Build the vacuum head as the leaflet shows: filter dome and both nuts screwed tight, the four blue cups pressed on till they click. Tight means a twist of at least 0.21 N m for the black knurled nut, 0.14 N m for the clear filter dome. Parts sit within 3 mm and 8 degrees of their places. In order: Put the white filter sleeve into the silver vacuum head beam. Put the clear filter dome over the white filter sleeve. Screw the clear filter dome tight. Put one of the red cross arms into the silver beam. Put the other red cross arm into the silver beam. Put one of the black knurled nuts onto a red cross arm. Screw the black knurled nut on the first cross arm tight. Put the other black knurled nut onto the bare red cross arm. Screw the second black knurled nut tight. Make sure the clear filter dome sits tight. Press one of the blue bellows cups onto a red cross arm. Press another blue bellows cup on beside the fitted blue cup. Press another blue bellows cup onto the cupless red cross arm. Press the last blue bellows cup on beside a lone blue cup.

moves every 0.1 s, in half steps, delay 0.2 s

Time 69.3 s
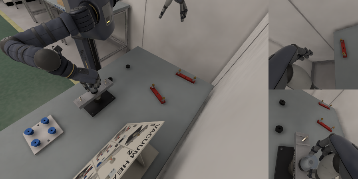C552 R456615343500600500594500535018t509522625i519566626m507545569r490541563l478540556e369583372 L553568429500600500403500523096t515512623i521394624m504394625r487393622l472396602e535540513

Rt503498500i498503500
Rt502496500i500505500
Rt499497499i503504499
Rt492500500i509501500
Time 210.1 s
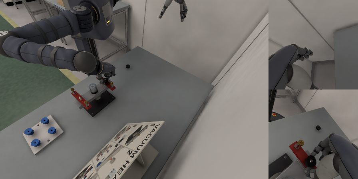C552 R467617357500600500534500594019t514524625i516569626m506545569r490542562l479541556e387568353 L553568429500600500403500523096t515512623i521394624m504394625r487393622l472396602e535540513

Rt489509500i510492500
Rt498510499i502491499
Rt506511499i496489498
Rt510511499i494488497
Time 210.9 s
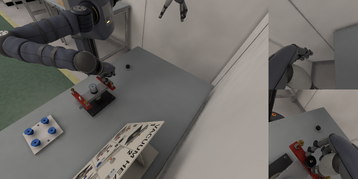C552 R468617357500600500534500594004t500533625i529560626m506545569r490542562l479541556e387568353 L553568429500600500403500523096t515512623i521394624m504394625r487393622l472396602e535540513

Rt513507498i493492496
Rt513508497i493491496
R498500500t512509497i493490496
Rt511511497i494489497
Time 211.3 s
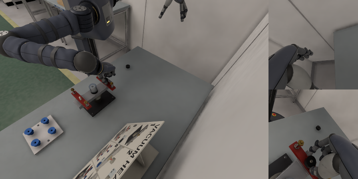C552 R468617357500600500534500594010t505530625i524564626m506545569r490542562l479541556e387568353 L553568429500600500403500523096t515512623i521394624m504394625r487393622l472396602e535540513

hold
Rt505499500i497501500
Rt504496500i499503500
Rt503496500i500504500
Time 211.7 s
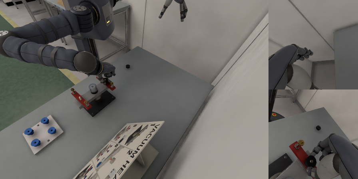C552 R468618357501600500533500594013t511528624i515566626m506545569r490542562l479541556e387568353 L553568429500600500403500523096t515512623i521394624m504394625r487393622l472396602e535540513

Rt497498500i504502500
Rt490501500i511499500
Rt485506500i515494500
Rt486508500i513492500
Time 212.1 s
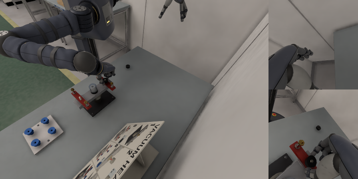C552 R467617357500600500534500594019t512524624i517569626m506545569r490542562l479541556e387568353 L553568429500600500403500523096t515512623i521394624m504394625r487393622l472396602e535540513

Rt494509500i506492499
Rt503511499i498490498
Rt509512499i493488497
Rt511508500i494491498
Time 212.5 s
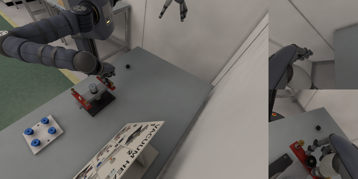C552 R467617357501600500534500594006t498532625i532561625m506545569r490542562l479541556e387568353 L553568429500600500403500523096t515512623i521394624m504394625r487393622l472396602e535540513

Ri494492498
Rt511506499
Rt512507499i494493497
Rt513507498i493493496
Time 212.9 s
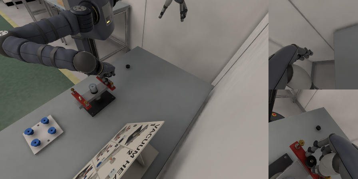C552 R467617357500600500533500594005t500533625i529560626m506545569r490542562l479541556e387568353 L553568429500600500403500523096t515512623i521394624m504394625r487393622l472396602e535540513

Rt513507498i492493496
Rt514508497i492492496
Rt514509498i493490497
Rt514510498
